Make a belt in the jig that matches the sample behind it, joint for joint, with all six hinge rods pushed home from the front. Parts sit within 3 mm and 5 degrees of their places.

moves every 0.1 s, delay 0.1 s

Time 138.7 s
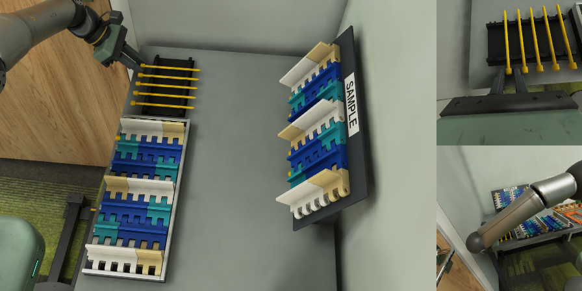C558 R447716448564577494490500400011e397635369

hold
R500498500
R498490501
R496483501
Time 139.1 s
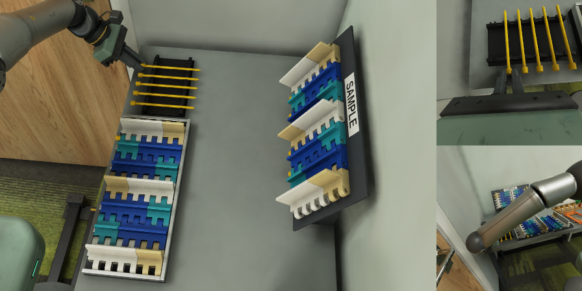C558 R447715448564577494490500400010e397635369

R495485500
R496490500e501497498
hold
hold
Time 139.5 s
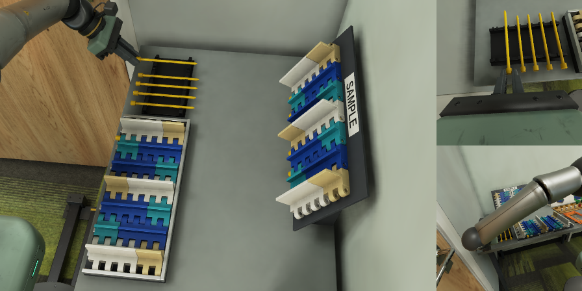C558 R445709448564577494490500400010e396633367

R500500500
hold
R499499499
R493499492
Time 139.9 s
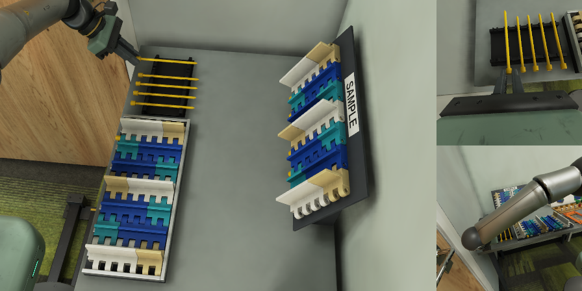C558 R445709448564577494490500400010e396632367

R487497482
R479495471
R473493462
R469492458
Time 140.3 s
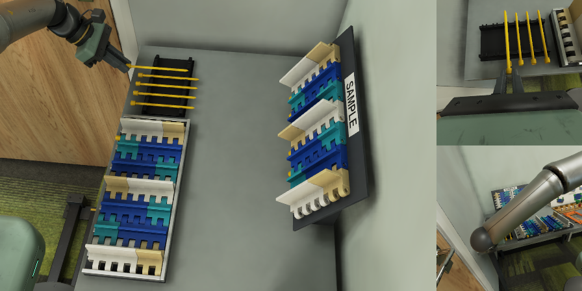C558 R438708438564577495491501400010e393625362

R468493456
R467493455
R467492455
R468492455
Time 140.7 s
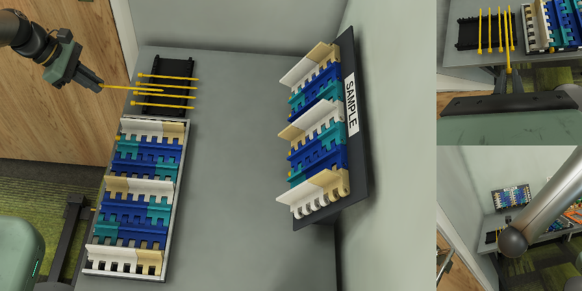C558 R424704418564577495491501400010e386610348

R468493456
R467492456
R467492455
R467494455
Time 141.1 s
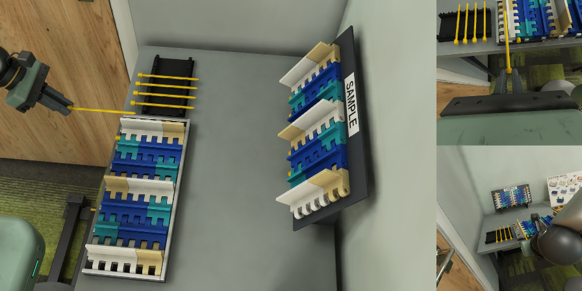C558 R408700396564577495491501400010e377598329

R469499458
R477518469
R487536482
R494538493
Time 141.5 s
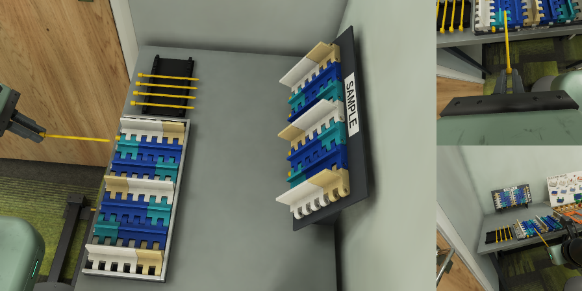C558 R399708382564576494490500400010e373597325

R498528498
R500516500
R500506500
R499501500
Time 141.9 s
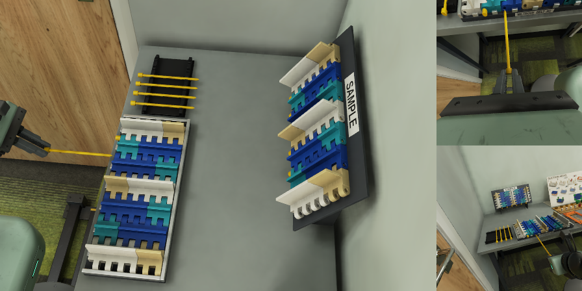C558 R398716382564577494490500400010e374599331

hold
hold
hold
R506500500
R513500499
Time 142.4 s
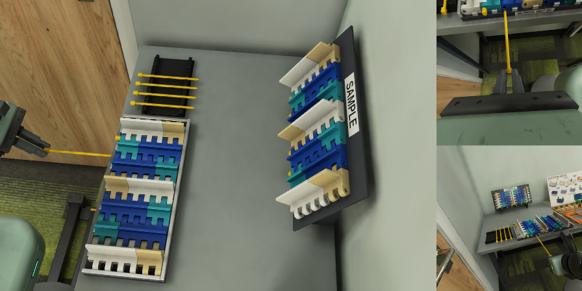C558 R398716382564577494490500400010e374599332

R517500498
R519500498500499499500
R526500497
R534500497
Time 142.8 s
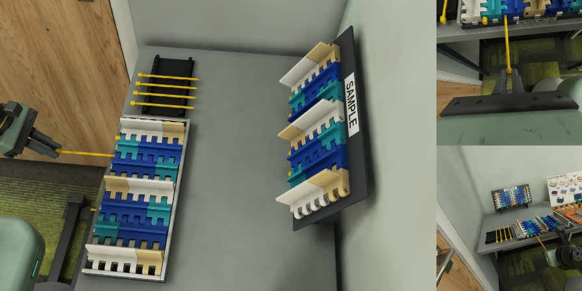C558 R408716381564576494491500400010e377599330

R537500496
R538500496
R538500496500500500500
R537500497
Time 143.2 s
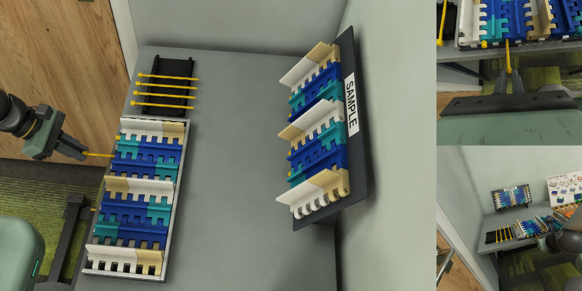C558 R423716379564576494491500400010e380599329

R530500497
R523499497
R516499498
R510500499
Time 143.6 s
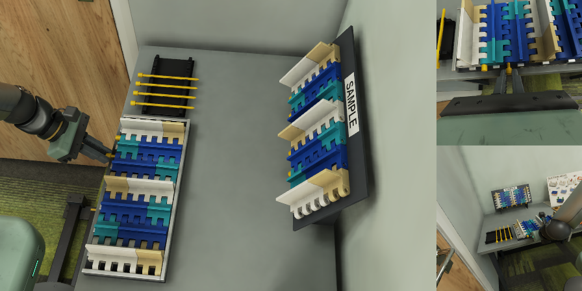C558 R435716378564577494491500400010e385599328

R505500500
hold
hold
hold
R500500500500500500510
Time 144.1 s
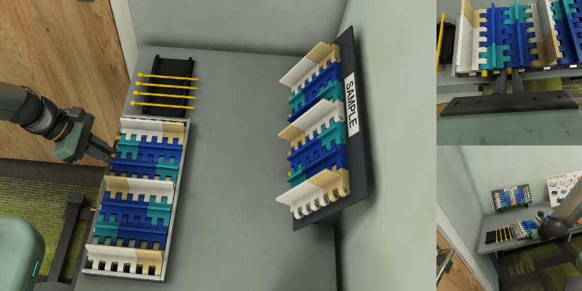C558 R437716378564576494491500400010e385599328

R500500500500500500505
hold
hold
R497496500
R491490501
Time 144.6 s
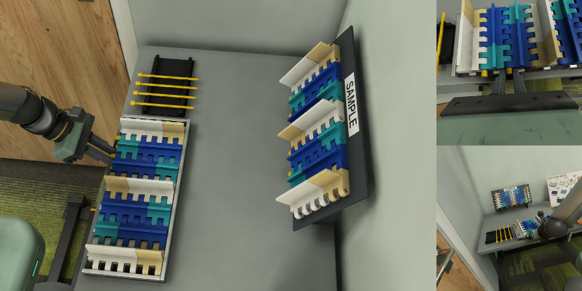C558 R437716378564576494491500400015e385599328

R491487509
R497490523
R503495537
R507497547
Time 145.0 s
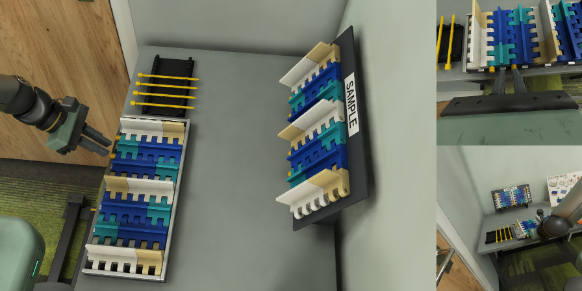C558 R435711383564576494491500400015e384599328

R510498553
R510498555
R510498555
R510498554
